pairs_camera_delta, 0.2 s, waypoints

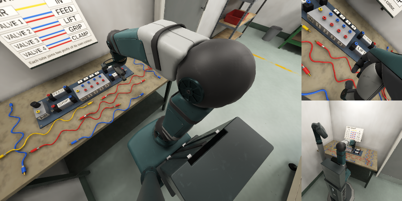R -165 -125 588, 17 69 70, -59 -50 64, 13, tips 17 27 106, 17 67 108, 6 44 74. Base. Head -34 59. Camera 1460, 0 -51 -86

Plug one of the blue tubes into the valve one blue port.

rotation rx=+0.2 ry=+0.0 rz=+0.2 grip=+1 thumb thumb_x=+0 thumb_y=+0 thumb_z=+0 index index_x=+0 index_y=+0 index_z=+0 middle middle_x=+0 middle_y=+0 middle_z=+0 | base forward=+0 left=+0 turn_left=+5.5
